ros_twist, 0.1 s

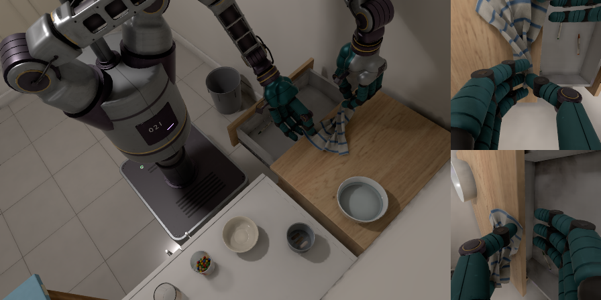R 507 423 145, 72 1 -69, -69 0 -72, 37, tips 0 -35 232, 37 31 235, 0 31 235, -37 31 234. L 574 594 249, 1 1 -100, -100 1 -1, 0, tips 0 13 230, 37 -4 232, 0 -15 236, -37 -5 232. Camera 924 -134 1220, -46 22 -86, 65 74 -15

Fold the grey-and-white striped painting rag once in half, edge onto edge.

right_twist: {linear: {x: -0.012, y: 0.003, z: 0.000}, angular: {x: 0.00, y: 0.00, z: 0.00}}
right_gripper: {position: 0.035}
right_thumb: {thumb_x: 0.000, thumb_y: 0.000, thumb_z: 0.000}
right_index: {index_x: 0.000, index_y: 0.000, index_z: 0.000}
right_middle: {middle_x: 0.000, middle_y: 0.000, middle_z: 0.000}
right_ring: {ring_x: 0.000, ring_y: 0.000, ring_z: 0.000}
left_twist: {linear: {x: -0.090, y: 0.018, z: -0.021}, angular: {x: 0.00, y: 0.00, z: 0.00}}
left_gripper: {position: 0.000}
left_thumb: {thumb_x: 0.000, thumb_y: 0.000, thumb_z: 0.000}
left_index: {index_x: 0.000, index_y: 0.000, index_z: 0.000}
left_middle: {middle_x: 0.000, middle_y: 0.000, middle_z: 0.000}
left_ring: {ring_x: 0.000, ring_y: 0.000, ring_z: 0.000}
